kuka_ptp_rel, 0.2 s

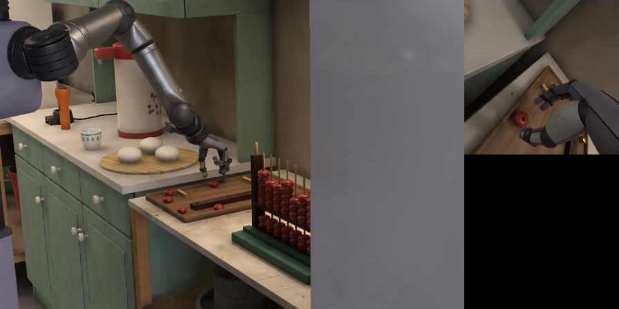R joints 108 -15 -23 98 -14 21 51, 532 -237 50, 0 0 -100, 93 -37 0, 40, tips 13 13 105, 20 65 106, 5 65 105, -9 34 56. Torso joints 829. Base. Camera -1053 -1510 628, 77 59 -25, 60 -80 -3

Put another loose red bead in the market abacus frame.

PTP_REL {A1 -2.39, A2 -0.43, A3 -0.53, A4 -1.45, A5 1.43, A6 0.51, A7 -0.14}
GRIP(40.0)
